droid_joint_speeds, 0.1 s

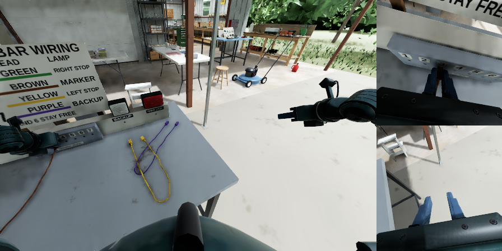R joints 114 84 -114 113 -110 44 29, 527 -391 177, 74 10 -67, 14 -99 0, 34. L joints -28 112 -9 99 54 -27 -102, 476 570 59, 57 30 -77, 46 -89 -1, 12. Torso joints 385. Base. Head 0 40. Camera 114 0 472, 77 0 -64, 0 -100 0

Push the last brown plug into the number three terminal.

[0.00, 0.00, 0.00, 0.00, 0.00, 0.00, 0.00, 0.69, 0.01, -0.01, -0.02, 0.01, -0.06, 0.01, -0.01, 0.77, 0.000, 0.000, 0.000, 0.00, 0.00, 0.00]
